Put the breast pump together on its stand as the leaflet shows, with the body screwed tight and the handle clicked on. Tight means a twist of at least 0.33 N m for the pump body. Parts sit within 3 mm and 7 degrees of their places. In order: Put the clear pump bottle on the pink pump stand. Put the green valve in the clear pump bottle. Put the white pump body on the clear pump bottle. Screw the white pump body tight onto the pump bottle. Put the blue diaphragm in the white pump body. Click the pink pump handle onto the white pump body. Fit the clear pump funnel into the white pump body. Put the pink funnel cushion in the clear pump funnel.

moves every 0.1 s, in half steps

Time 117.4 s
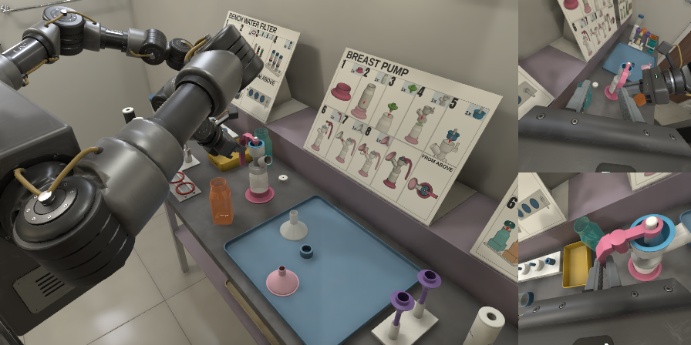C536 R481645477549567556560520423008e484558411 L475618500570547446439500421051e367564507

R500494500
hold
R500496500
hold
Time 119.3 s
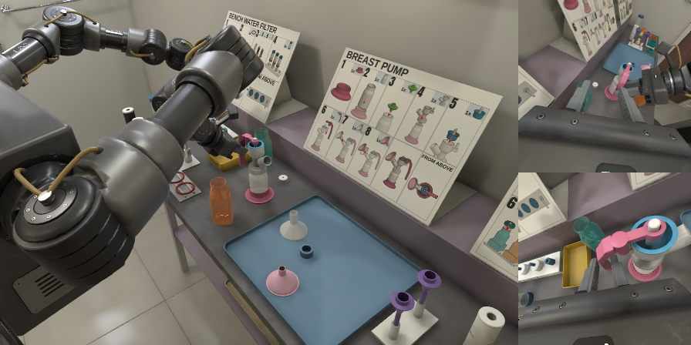C536 R481645477549567556560520423022e485558411 L475618500570547446439500421051e367564507

R483476483
R478460474502498501500
R480452465503494500509
R484440466507490498500
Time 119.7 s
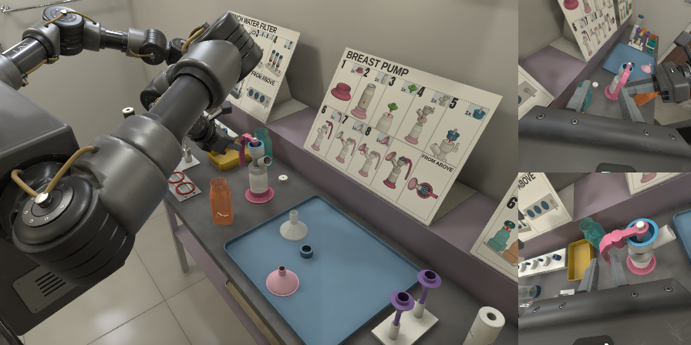C536 R477637472547567558562521425022e484552410 L474618500570547446439500421051e367564507

R488432467509484495518e509440476
R495424472514480493500e506420468
R499424473514476493509e509418461
R506428474516476493500e528432453
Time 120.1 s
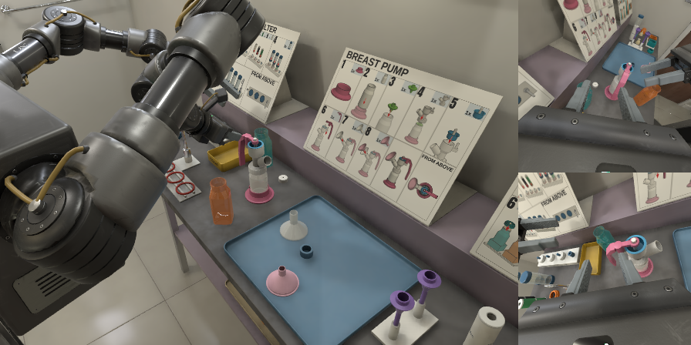C536 R476623466541559570573524436049e486539404 L475618500570547446439500421051e367564507

R512434473516474493506e549454447
R523450472515474494500e574478439
R533464470515474494506e599500429
R542480468517474496500e629534407
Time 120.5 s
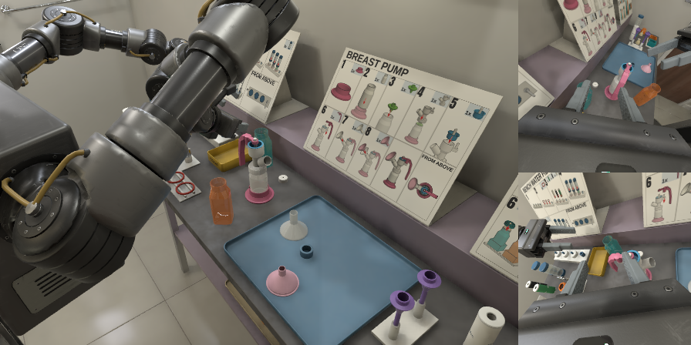C536 R480613461530549582584527453061e499533393 L474618500570547446439500421051e367564507

R544488466518474494506e655572382
R545490467515476494500
R544490469515476494506 L501498498500502500497
R543492468515476494500 L503496490502500501500
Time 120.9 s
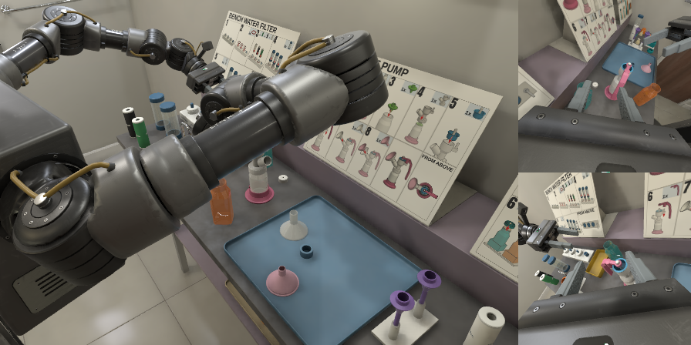C536 R488612455518540590591527469073e527550368 L475618500569547445438500421048e367564507

R547490466518476494506 L506490477502496501500
R548486464519474493500 L512482458502492504500
R549486463519472493506 L513476441503488505494e495456493
R549486463519472493500 L516470430506486508500e501446490
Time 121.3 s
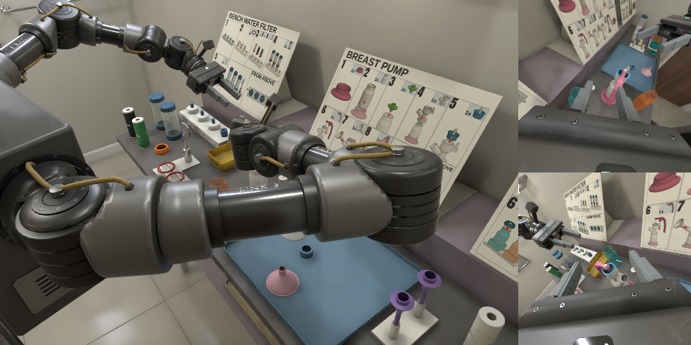C536 R498610448505530595596525487085e539574337 L477614491571550451443500418042e366560506

R549490463519472493506 L520468423506484508500
R545492462519472493500 L525472420505484509500
R540494461518474494500 L529480418505484509500
R536496457518474494500 L535490417505486509500
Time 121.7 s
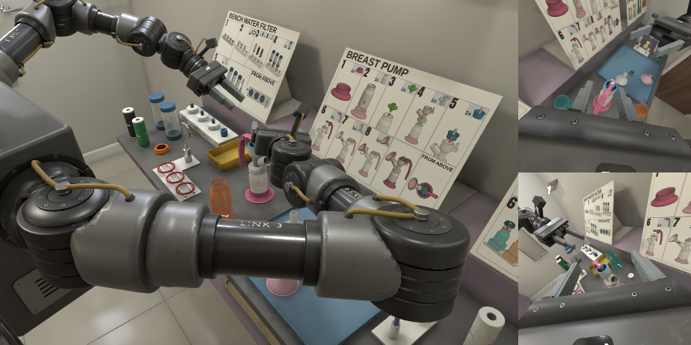C536 R506608440489519598598520507091e539581317 L482609476573556461453500412042e369550504

R531502453518474494500 L539498415504486508497
R526506446518474494500 L541506417502488510497
R522510443518474494500 L543508417504488508500e572472466
R517512439516474493500 L545510418505488509500
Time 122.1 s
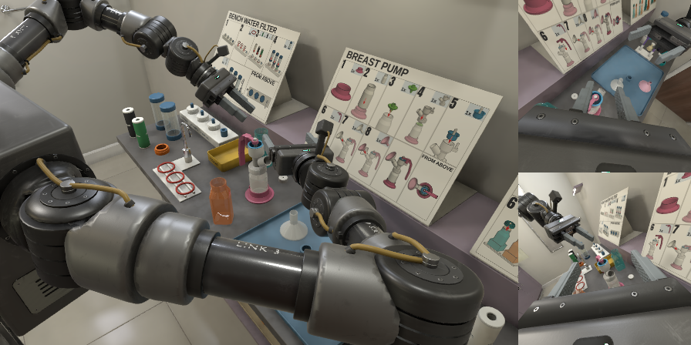C536 R511610429472508596595514526091e536584304 L490610459572561468460499408039e381546499

R514512439516474493500 L546510416505488509500
R514510439516474493500e490500465 L546510416504488511500
R517512439516474493500 L544510417502488510500
R517512442515476494500 L541514420504488508500
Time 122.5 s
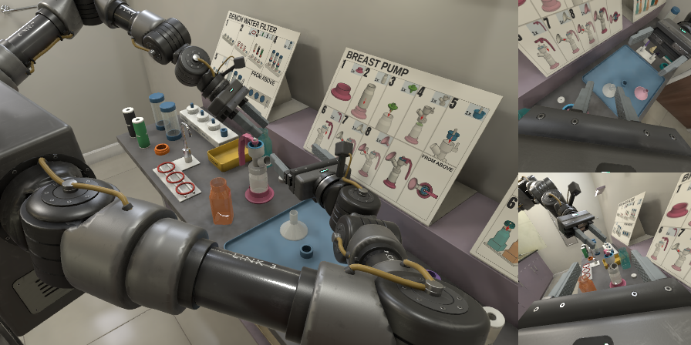C536 R514612417457500590590505543091e534584296 L499613443570567476468499405039e397541489

R515512447514478496500 L541518422504488508500
R510508459511482496500 L541528432504490508500e575496435
R507504472507488498500 L538542445502492507500e569510443
R504502485504492498500 L535560459502494507500
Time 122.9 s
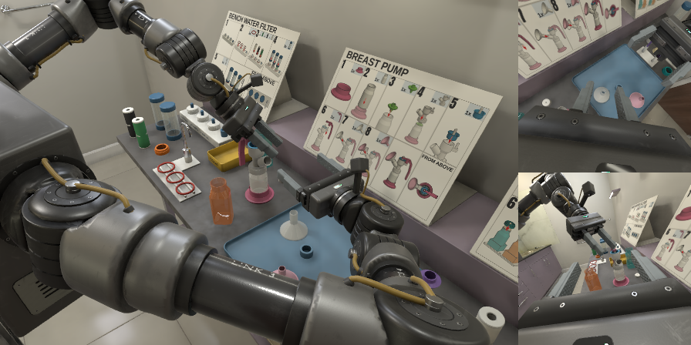C536 R516613409447495585585500553091e533586293 L506619430568571481474500403039e412541476

L531576469501494506500
L529586475502496504500
L526590478502498504500
L524590481502498504500
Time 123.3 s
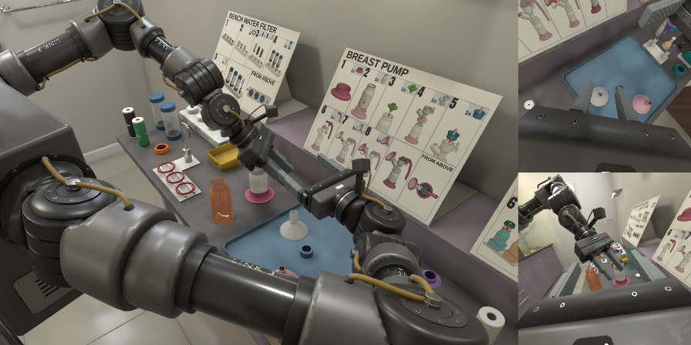C536 R517613409446495584584500554091e533586293 L512636425566573484476500403039e422551470

L521592481
L516588487
L512578495500498500500e516574493
L506560499e507564501
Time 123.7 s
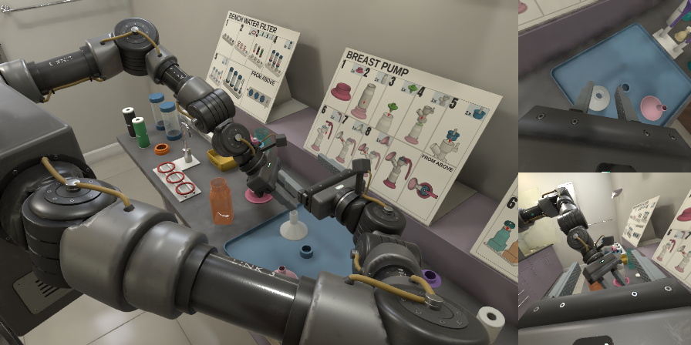C536 R517613409446495584584500554091e533586293 L515652423565574484477500403039e427566466

L502544501
L499524502
L499512502
hold
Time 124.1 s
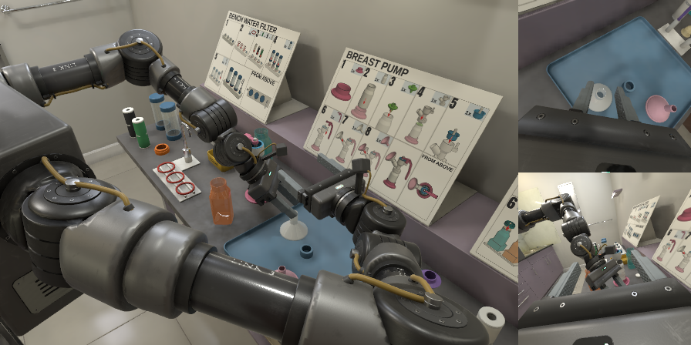C536 R516613409446495584584500554091e533586293 L515657423565574485477500403039e428572467

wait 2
L499504502
L499512502
L500522503
Re500500500 L503528503e500532500
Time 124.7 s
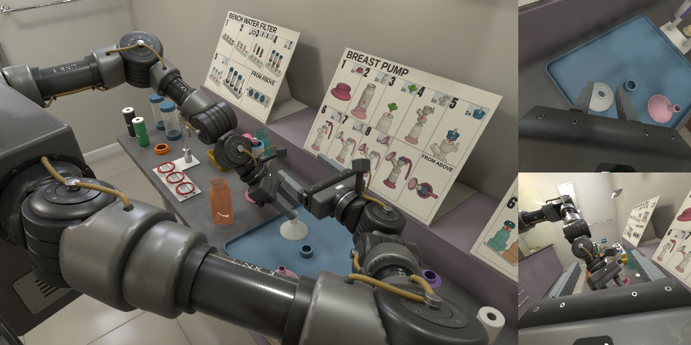C536 R516613409446495584584500554091e533586293 L515659423565574485477500403039e428574467

L503530503e497538503
L500530503e496538505
Re500498500 L500524503e499528502
L500516503e497518500
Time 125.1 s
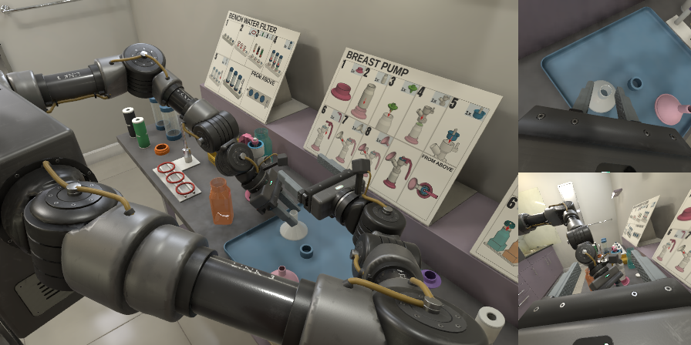C536 R517614409446495584584500554091e533587293 L516665424565574485477500403039e427581467

L502506501e498508499
Le501502498
hold
L500498500502500501500
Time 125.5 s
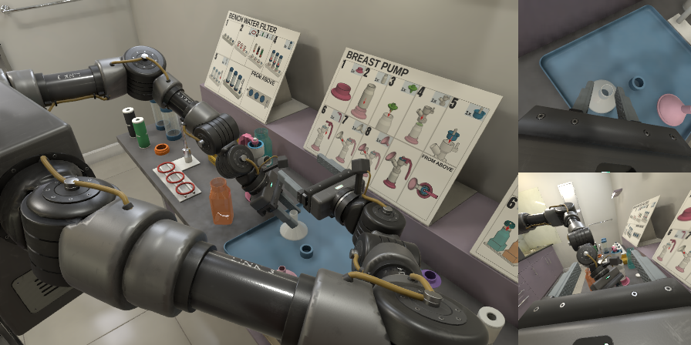C536 R516614409446495584584500554091e533586294 L516666424565574485477500403039e427582467

L500498500
hold
hold
hold
L500500500500500500470
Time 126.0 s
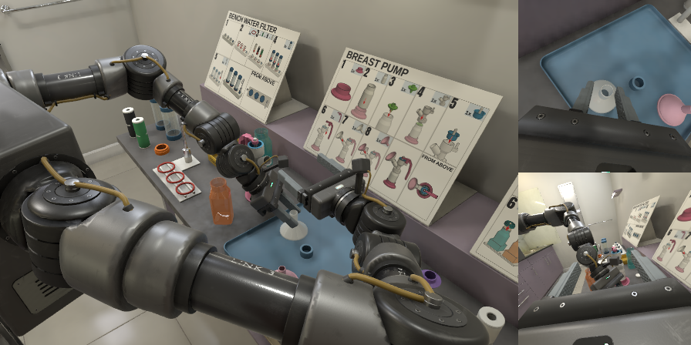C536 R516613409446495584584500554091e533586293 L516666424565575485477500403039e428581466

hold
hold
hold
hold
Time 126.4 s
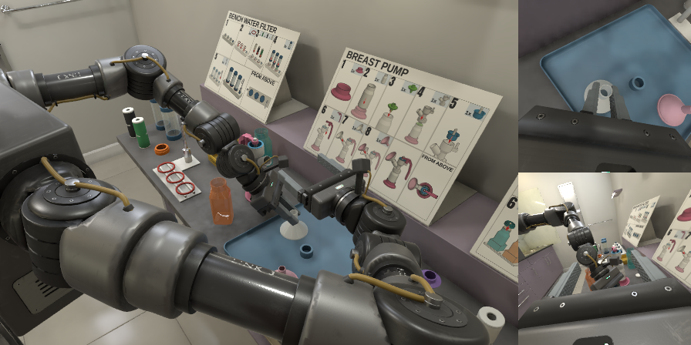C536 R516613409446495584584500554091e533586293 L516666424565575485477500403020e428581466

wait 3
L499486502
L499468502
L497448503498500499500
L497438503496498499500
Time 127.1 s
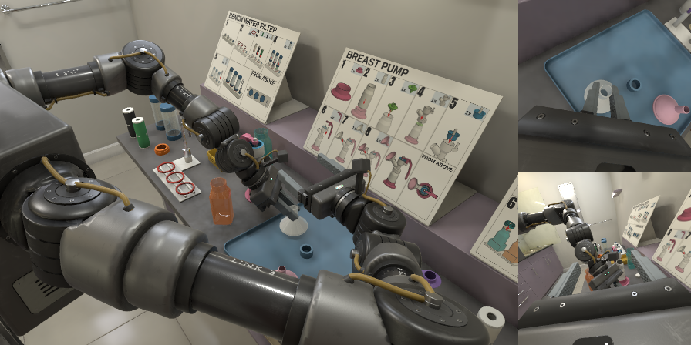C536 R517613409446495584584500554091e533586293 L516661424565574485477500403020e427577468

L496432502490496499500
L497432500484492500500
L494440501478490498500
L494446501473486498500
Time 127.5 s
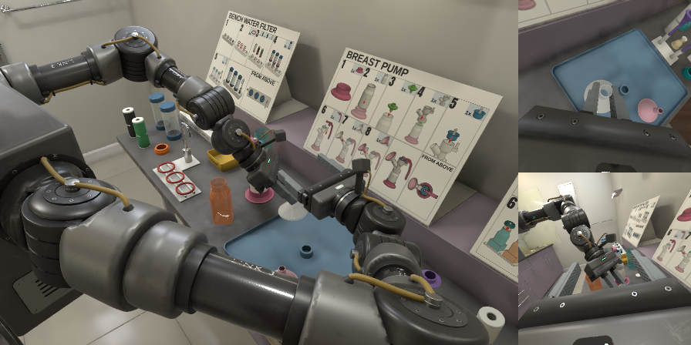C536 R517613409446495584584500554091e533586293 L515648424566572481482491402020e424571472

L496452502467484496500
L497452500466484497500
L494456501464484496500
L494454501465484495500
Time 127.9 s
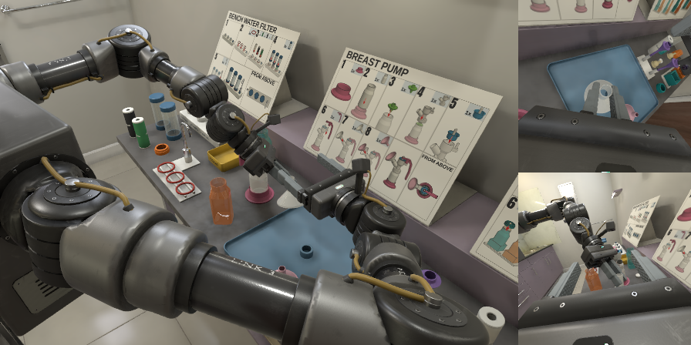C536 R516613409446495584584500554091e533586293 L514639424570566473492470405020e418572479

L494456501467484496500
L493454499467484496500
L493454499466484497500
L493458499464484496500
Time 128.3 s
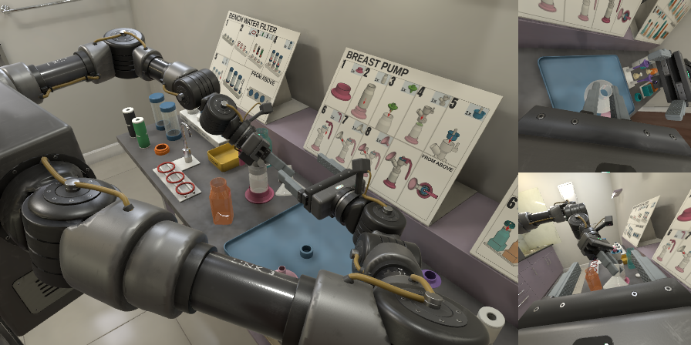C536 R516613409446495584584500554091e533586293 L513630424575558467502449414020e413575484

L494460501464484496500
L493468499467484496500
L494472501467484496500
L496478499467484496500
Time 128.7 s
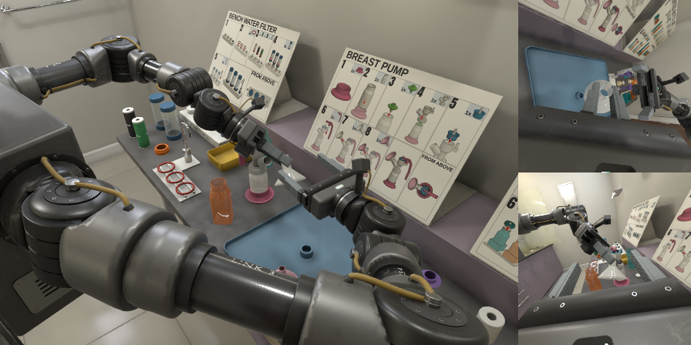C536 R516613409446495584584500554091e533586293 L512623424580548463509431429020e408580488

L494484501467484496500e478534513
L494484501467484496500
L494484501464482496500
L496482502464482496500
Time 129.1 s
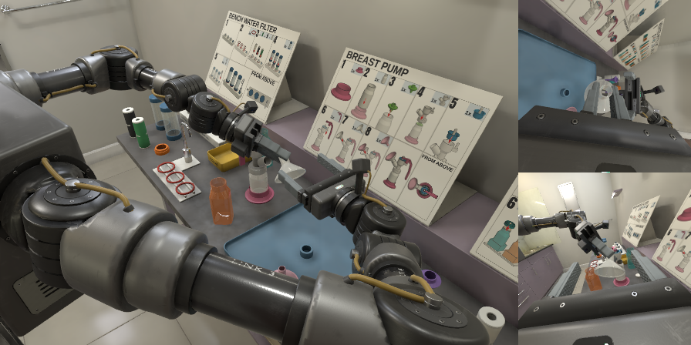C536 R517613409446495584584500554091e533586293 L511621424584539463514418445020e404587491

L496482502467484496500
L496482502467484496500
L496484502467484496500
L494484501467484496500
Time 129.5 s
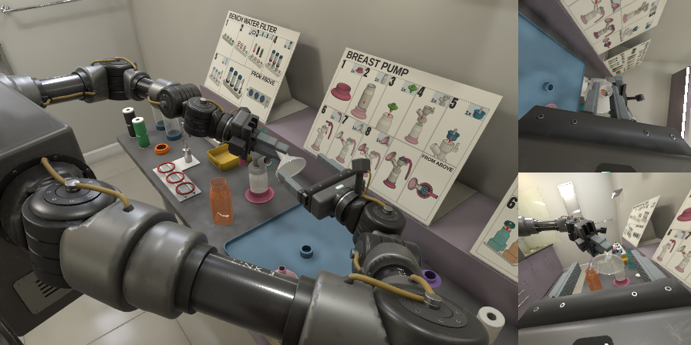C536 R516613409446495584584500554091e533586293 L510617425589528465518406470020e400595492

L494484501465484495500
L493484502467484496500
L495486503469484497500
L496488502474486497500
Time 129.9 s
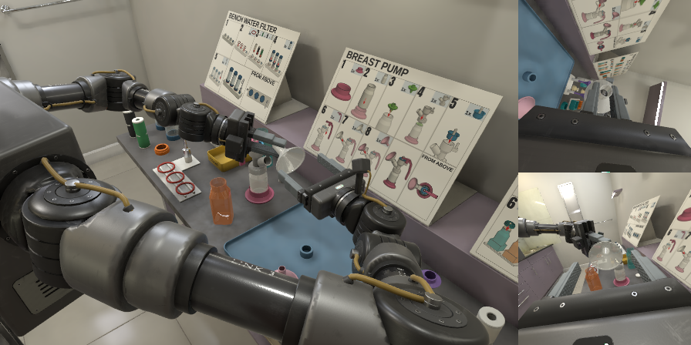C536 R516613409446495584584500554091e533586293 L509614425593520469518402491020e398603491

L497492500481490497500
L499494502488494498500
L500496503493498499500
L500500500
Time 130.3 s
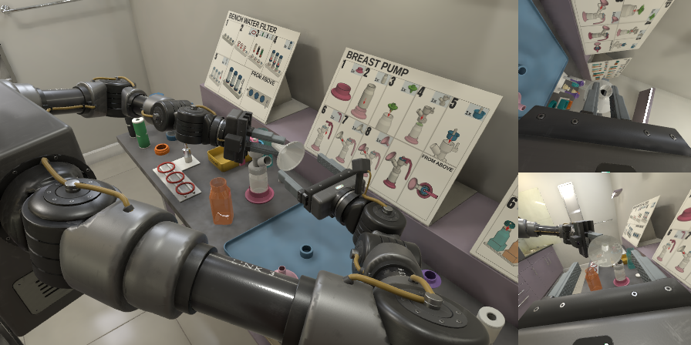C536 R516613409446495584584500554091e533586293 L509613425595515473517401504020e397607490

L500500500
hold
hold
R494500508
R487498515
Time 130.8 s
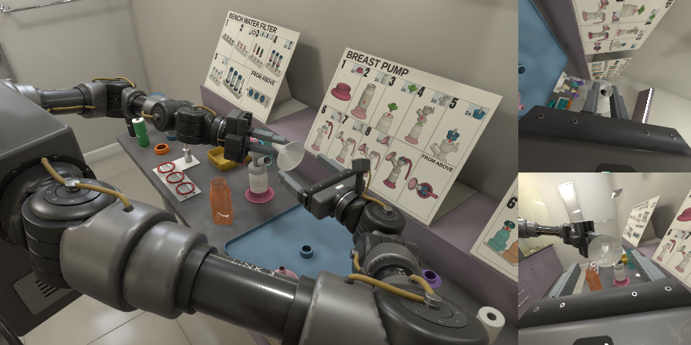C536 R516613409446495584584500554091e533586294 L509613425595515473517401504020e397607490

R481496526
R482494532500500500497
R480496533
R480498530
